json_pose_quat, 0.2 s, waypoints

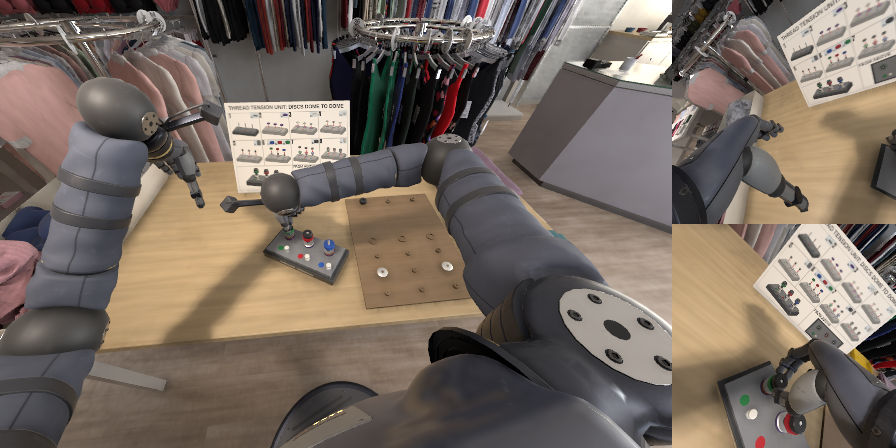R 547 -115 87, 0 0 -100, 96 -29 0, 18, tips 15 31 123, 24 64 125, 6 63 124, -10 40 59, -21 40 53. L 609 47 238, 0 0 -100, -100 0 0, 96, tips 15 12 123, 21 -106 124, 4 -106 125, -13 -107 122, -28 -104 102. Base. Camera 120 -37 545, 59 -32 -74, -47 -88 0
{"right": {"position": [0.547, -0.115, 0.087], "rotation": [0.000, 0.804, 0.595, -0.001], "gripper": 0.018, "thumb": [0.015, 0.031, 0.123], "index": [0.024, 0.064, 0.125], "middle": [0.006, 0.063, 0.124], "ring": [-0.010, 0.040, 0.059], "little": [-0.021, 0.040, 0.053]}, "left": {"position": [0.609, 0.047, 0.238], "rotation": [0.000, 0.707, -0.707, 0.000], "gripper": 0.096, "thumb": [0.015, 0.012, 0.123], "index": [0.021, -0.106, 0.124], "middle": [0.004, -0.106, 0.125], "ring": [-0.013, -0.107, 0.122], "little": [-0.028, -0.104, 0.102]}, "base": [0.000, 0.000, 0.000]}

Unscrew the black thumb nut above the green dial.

{"right": {"position": [0.549, -0.114, 0.089], "rotation": [0.000, 0.780, 0.626, -0.001], "gripper": 0.003, "thumb": [0.016, 0.045, 0.119], "index": [0.022, 0.059, 0.123], "middle": [0.006, 0.058, 0.122], "ring": [-0.010, 0.041, 0.057], "little": [-0.021, 0.041, 0.051]}, "left": {"position": [0.609, 0.047, 0.237]}}
